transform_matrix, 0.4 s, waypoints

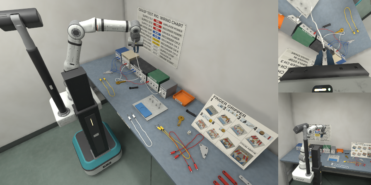R -80 -510 431, 26 -21 -94, 63 78 0, 13. Base. Camera -1013 105 1015, 60 -42 -68, -56 -83 1
matrix: -0.731 0.632 0.258 -0.080 0.597 0.775 -0.208 -0.510 -0.331 0.002 -0.943 0.431; gripper: 0.013
base: 0.000 0.000 0.000

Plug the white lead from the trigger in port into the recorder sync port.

matrix: -0.481 0.860 0.173 -0.046 0.809 0.511 -0.292 -0.555 -0.339 0.000 -0.941 0.295; gripper: 0.000
